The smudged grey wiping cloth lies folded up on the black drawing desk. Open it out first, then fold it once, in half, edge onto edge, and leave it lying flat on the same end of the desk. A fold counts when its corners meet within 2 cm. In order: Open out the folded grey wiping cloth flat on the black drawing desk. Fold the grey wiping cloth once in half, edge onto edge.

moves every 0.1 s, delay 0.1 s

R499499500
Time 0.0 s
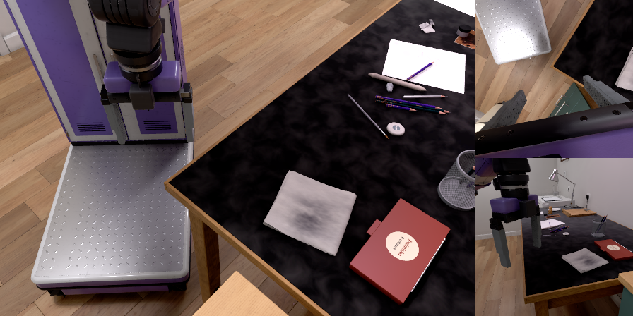C550 R463634373501600501600499503110e470586456

hold
R499500500e498499501
Re496497501
Re495495502
Re495495502
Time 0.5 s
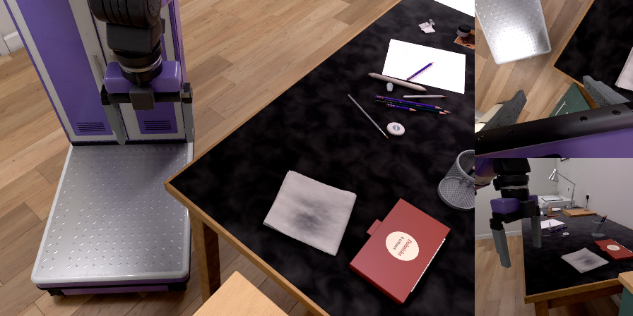C550 R462634373501600501600499502110e469586456

R499499500e495495502
Re496494501
R499498500e497495501
R499498500
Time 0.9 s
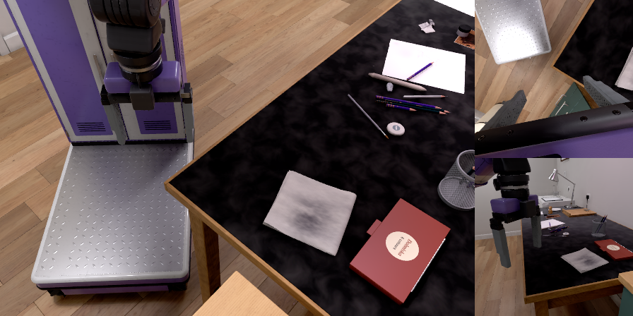C550 R463634373501600501600499503110e467583457

hold
hold
hold
R510502496500503500460
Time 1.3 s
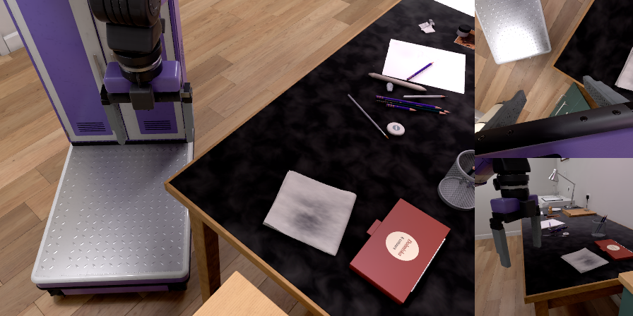C550 R463634373501600501600499503110e467583457

R520506491500506500460
R526509490500508500460
R529510491500508499460
R531511489500509499460
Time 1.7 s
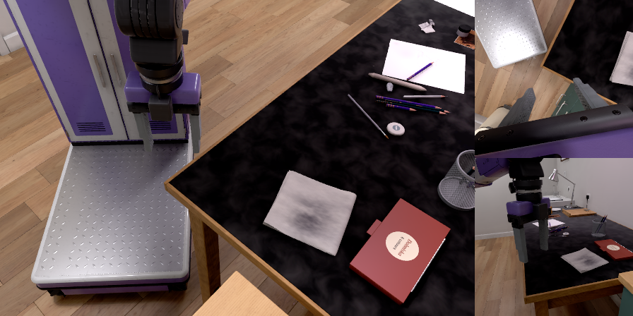C550 R472638370501600501600499493070e469582455

R532511487500509499460
R533511486499510499471
R535512487499511499500
R537516487500511499500
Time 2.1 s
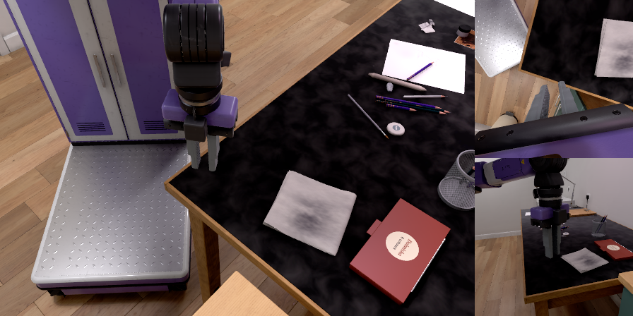C550 R486643364501600501598499479020e473582449

R539519487500511499500
R539520488499509499500e505515480
R536521489499508499500e503519479
R530520489500507499500e504512481
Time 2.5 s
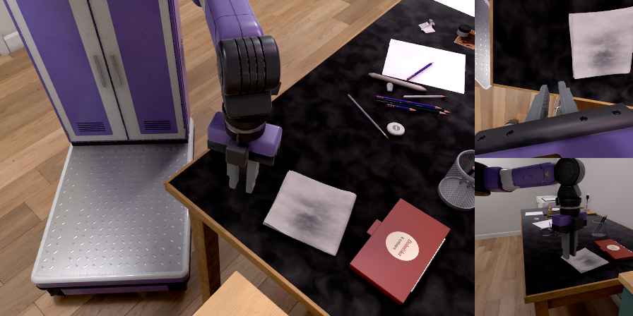C550 R503652358501600501593499464020e477584441

R526518491500507499500
R524516492500506499500
R520514493500505499500
R511508496
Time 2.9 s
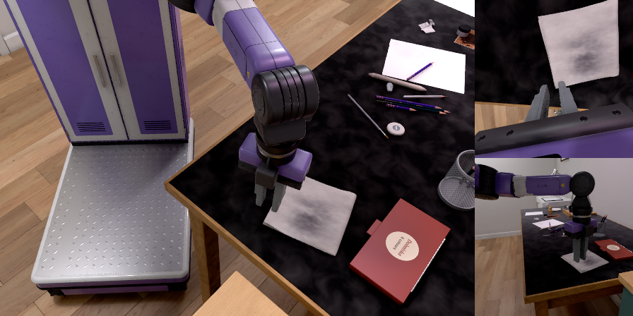C550 R515661354501600501589499455020e479587432

hold
hold
hold
hold
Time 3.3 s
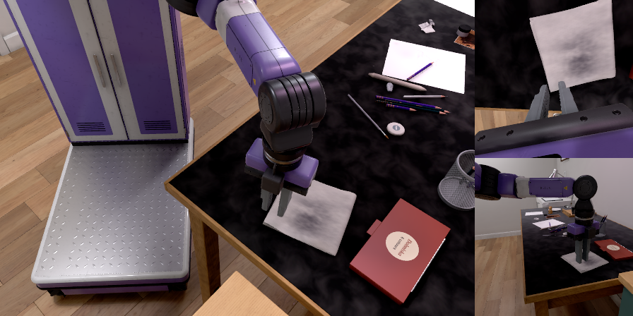C550 R517662353502600501589499454020e480588430

hold
R499498500
R499497500
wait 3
R503509497500499500504
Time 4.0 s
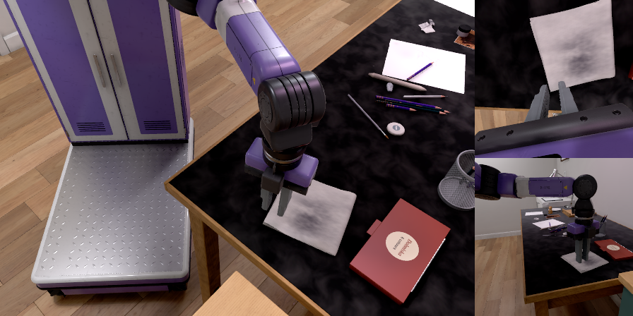C550 R517662353502600501589499454020e480588430

R507519494500497500500
R505521495
R502517498
R500510500
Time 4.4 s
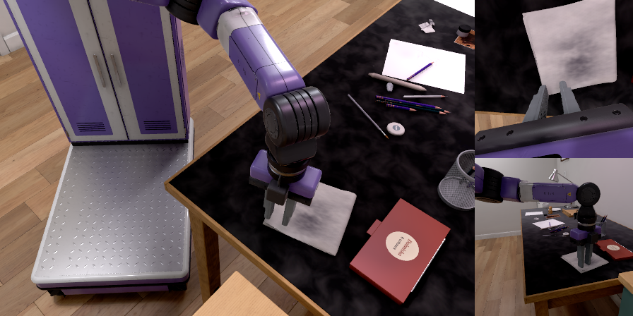C550 R519668352501600501590499456024e480590427

hold
hold
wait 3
R500499500
R500500500
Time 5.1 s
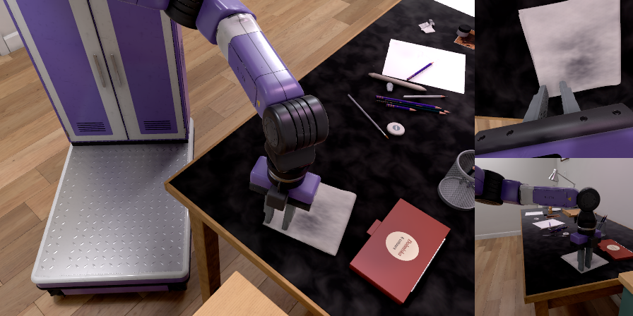C550 R519671351502600501590499456024e479592427

R499501500
R499502500
R498501505
R495501514499501500500
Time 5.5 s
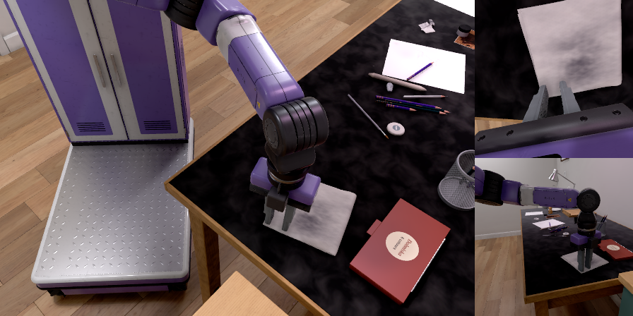C550 R519672352502600501590499456024e479592426

R492501527500502500500
R489501537500503500500
R487501544500503500500
R486501546500504500500
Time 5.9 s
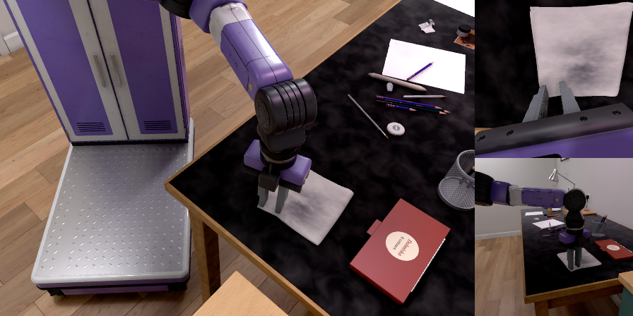C550 R516672364502600500588498453024e475592436

R485501546500504500500
R485501546500504500500
R486501546501504500500
R486501546501504501500
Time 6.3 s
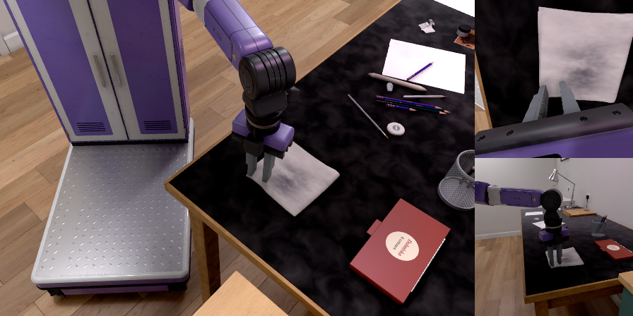C550 R511672384503600500586497448024e465591454

R486501546500503501500
R485501546500503500500
R486501540501504500500
R489501531
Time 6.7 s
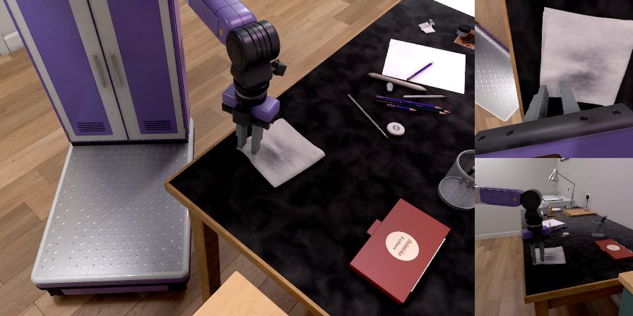C550 R506672401503600500583498445024e454589468

R493501520500501501500
R496501509
R498501503
hold
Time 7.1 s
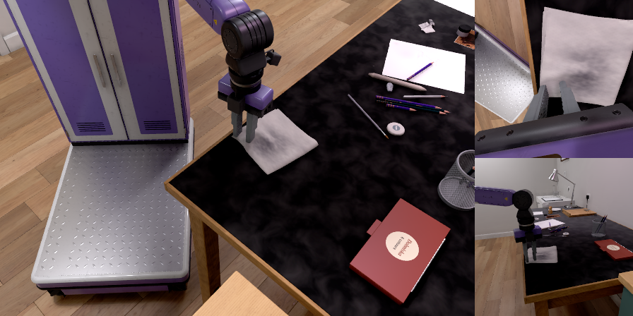C550 R503672410502600500582498443024e448587473

hold
R499501498
R500501494
R501501490
R501502488
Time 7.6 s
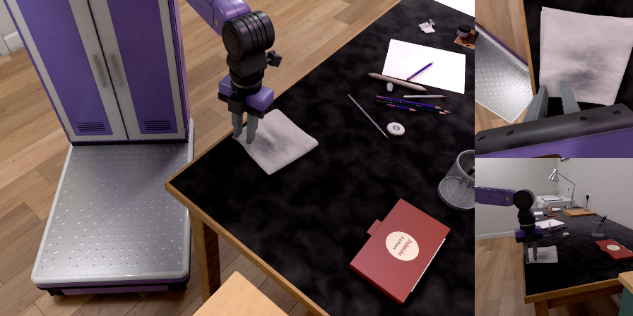C550 R504672408502600500582499443024e449587473

R501501490
R500501494
hold
hold
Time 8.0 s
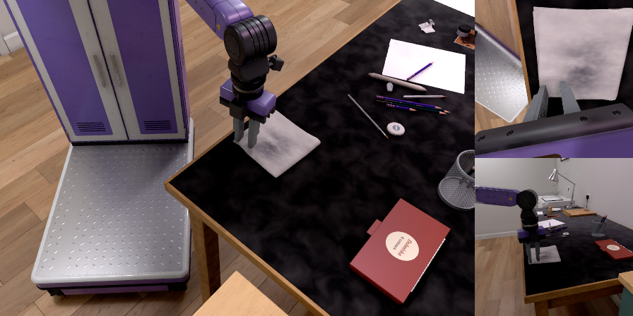C550 R504672406502600501582499443024e451588471

R500501497
R504501496
R507501495
R508501495
R506501496
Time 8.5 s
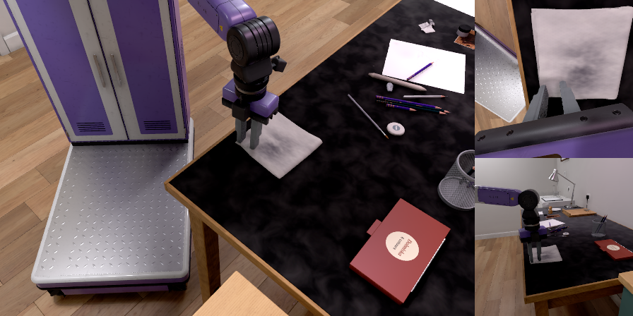C550 R506672404501600500582499443024e453588469

hold
hold
hold
R500501499500501499493e498505499
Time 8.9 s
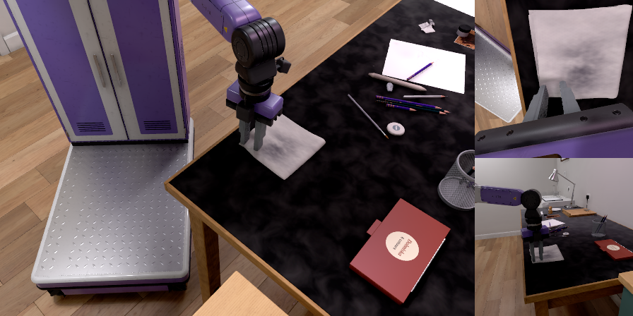C550 R508672404501600500582499443024e454588468

R501501498500501499490e497509498
R502500498500500500490e499507498
R501500498499500500492
R500501498
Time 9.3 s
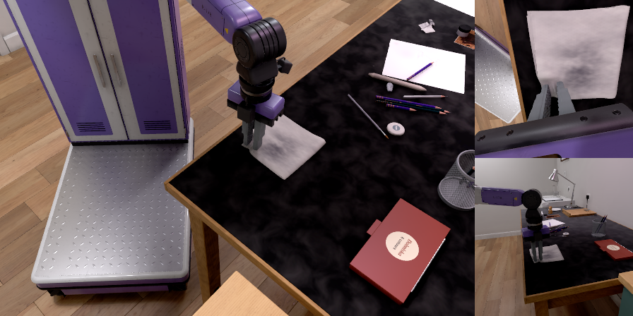C550 R508672403502600501582499442014e454590468

R500501498500500499493
R501501498
hold
hold
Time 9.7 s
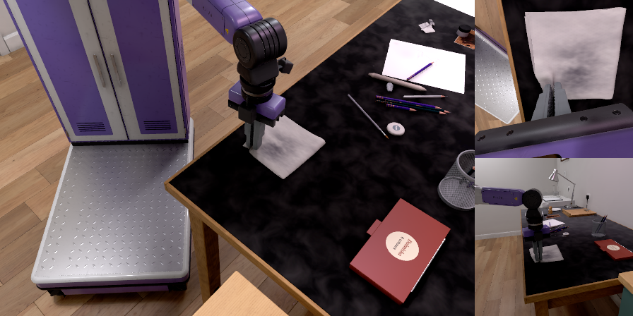C550 R509672403502600501582498442006e454590467

R499501499
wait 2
R500492498
R501483497e500501499
R503476496500500500495e500505497
R505473494e505499496
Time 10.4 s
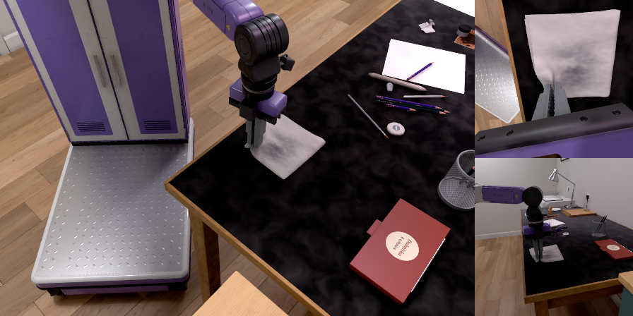C550 R510670402502600501582498442006e454590467

R508471490500501500500
R513469485
R518470477
R523473472
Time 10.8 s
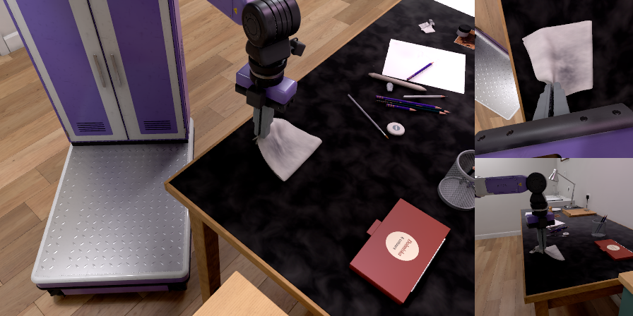C550 R514656398502600500581498442004e459586464

R528477469
R532482467
R532491464e526500460
R532500463e522508457
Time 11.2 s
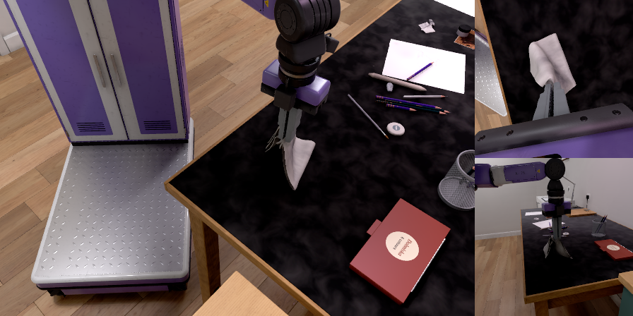C550 R526647384502600500581499442004e472580451

R531508465e519507457
R530514467500501498500
R526519472
R520524478
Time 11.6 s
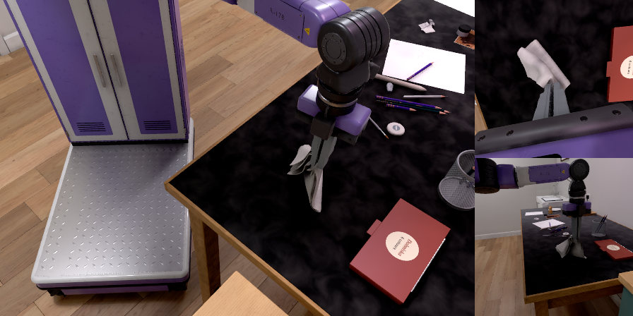C550 R539650369501600500581499441004e481582431

R515527484
R511529489
R507527494
R505523497
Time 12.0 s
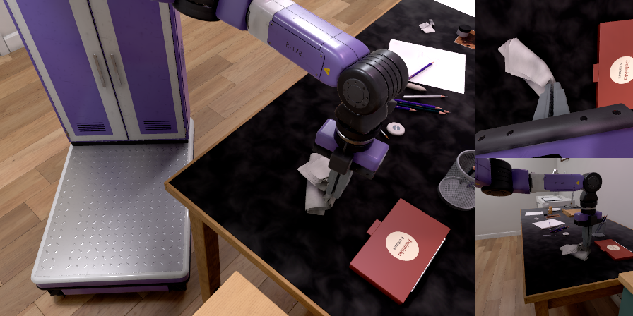C550 R546660361502600500581499441004e484585419

R502513499
hold
hold
hold
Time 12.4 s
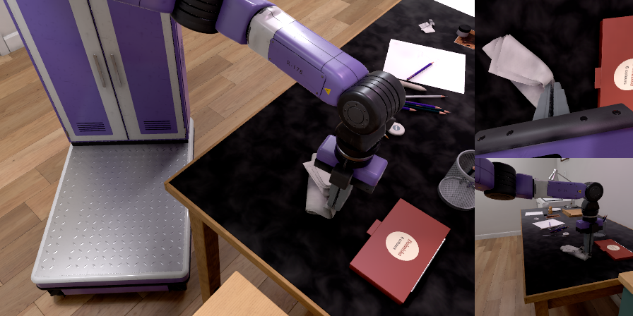C550 R548668360503600500581498441004e484587416

hold
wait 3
R494493500500499500500
R489488500500498500500
R484486501500496500500
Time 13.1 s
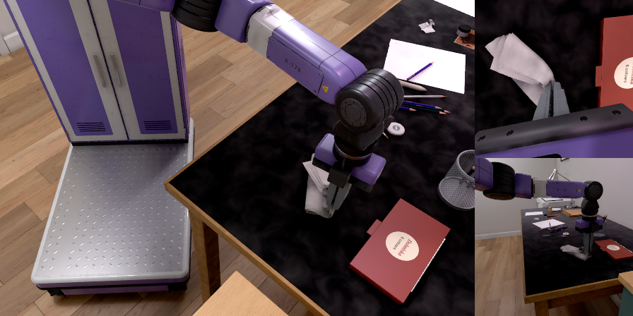C550 R547666360503600500581498442003e483587417

R480486501500495501500
R475488501500495501500
R471491501500495501500
R469493502499495500500
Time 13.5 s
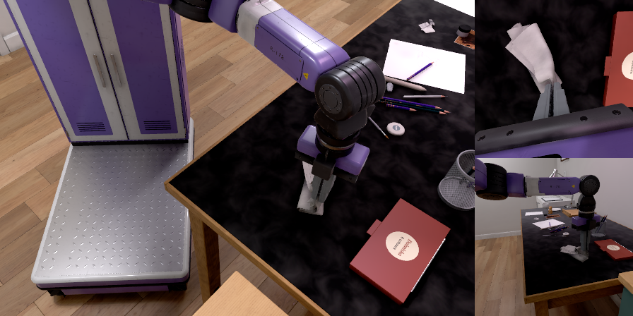C550 R539662360503600501585498447003e482587424

R468495504499494501500
R467499505500494501500
R467502505501494501500e487514515
R469505506500494501500
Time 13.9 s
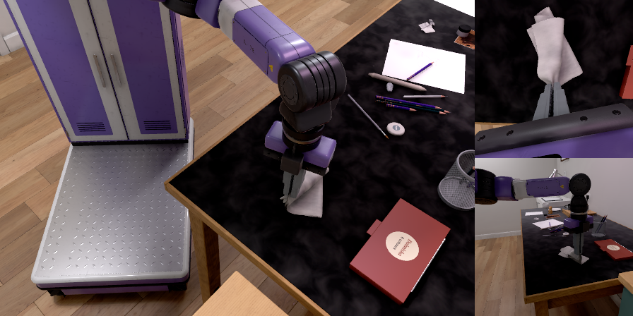C550 R524661362503600500589497455003e477591433

R472508508500494501500
R473510509500495500500
R474510508500495500500
R477510507500496500500
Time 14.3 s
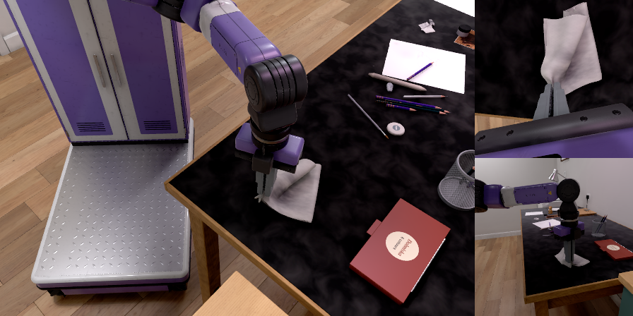C550 R512665365503600500593497462003e470598440

R481509506500496501500
R489505504
R496501501
hold
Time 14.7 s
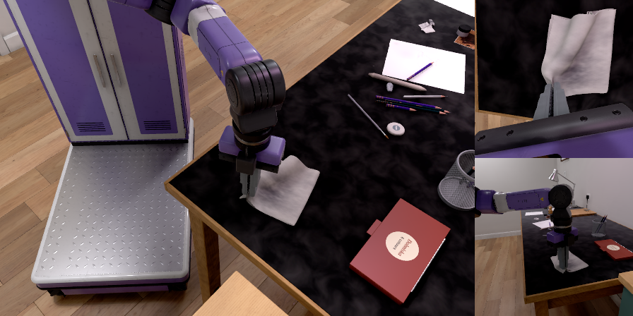C550 R506668368502600500594498467003e466602444

hold
R498503500
R497507500500500499521
hold
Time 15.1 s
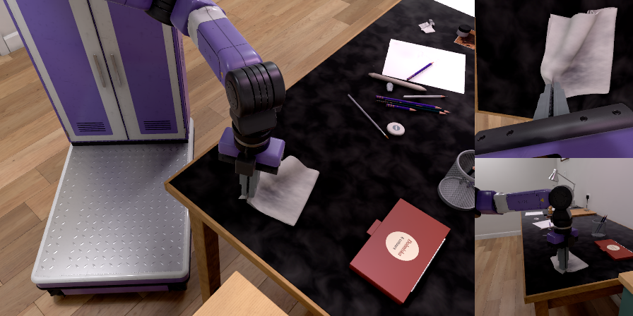C550 R505669368502600500594498467003e466602444

R499500500
R499499500500500500500
hold
hold
hold
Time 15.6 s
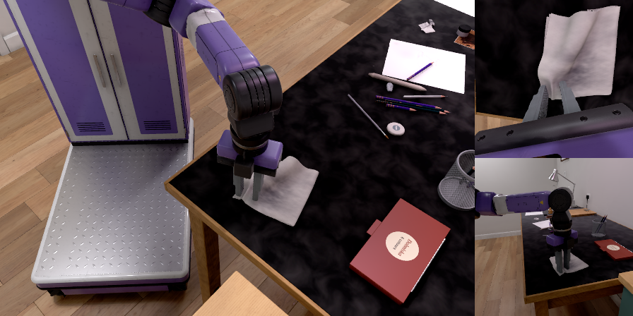C550 R505670368503600501594498467024e465603444

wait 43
R499497500
R497490501
R496482503500499500500
R500478509500496500500
R506477514500493500500
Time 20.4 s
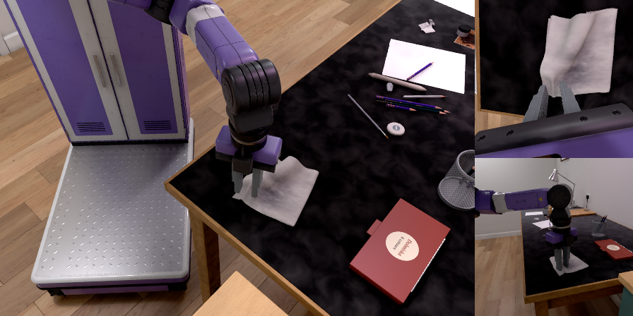C550 R504667368503600500594497467024e465601445

R514480521500491500500
R520486526500491500500
R522493528500490500500
R521498529500489500500
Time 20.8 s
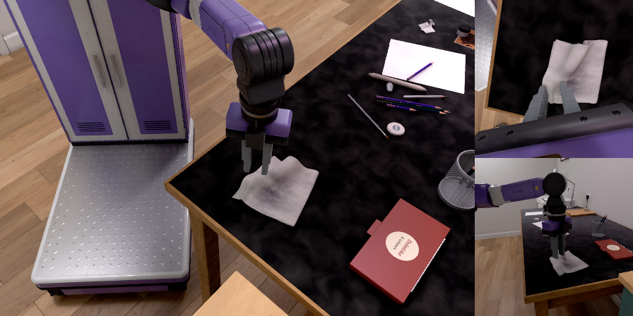C550 R510659377503600501598497479024e465597450

R519502526500491500500
R516505522500493500500
R509503513
R503500504
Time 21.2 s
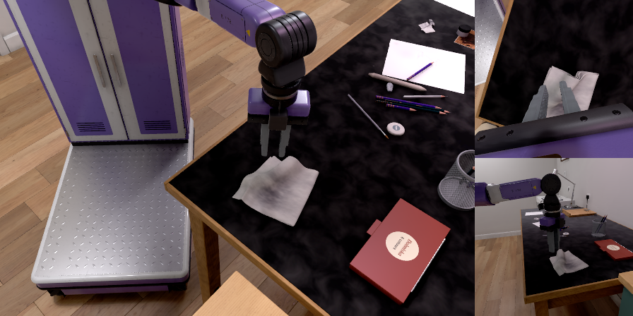C550 R519660388502600501600498493024e463596453

hold
hold
R498507499500498500492
R497516498500497500500
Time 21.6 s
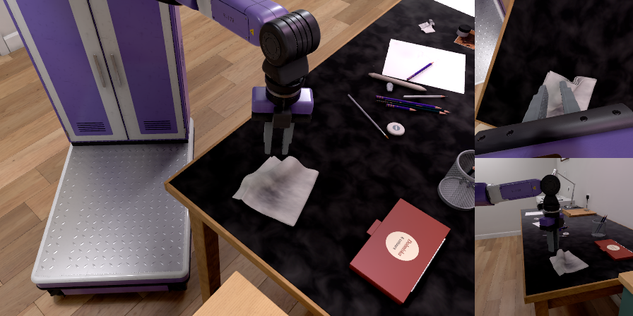C550 R520660389502600501600498494024e463596453

R497519498
R498518498500498499500
R499515499
R500511500
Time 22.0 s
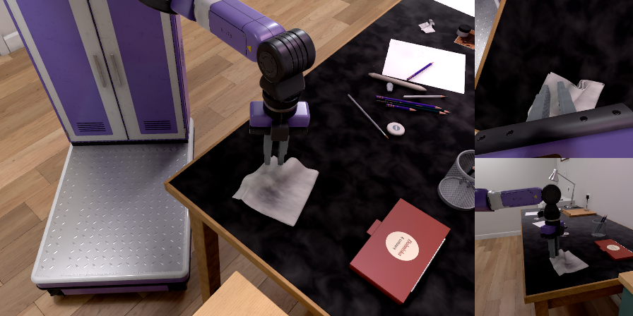C550 R520668388502600501600498497016e461600452

R500506500
R499501499500500500500
hold
hold
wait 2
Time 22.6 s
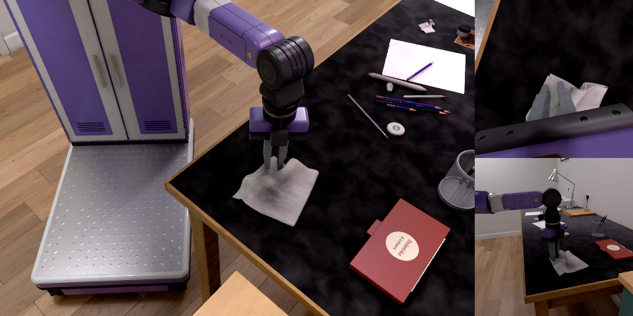C550 R520672388502600501600498498016e461601451

R499500500
hold
R499500500
R497501502500499500500
R492501508500495500500
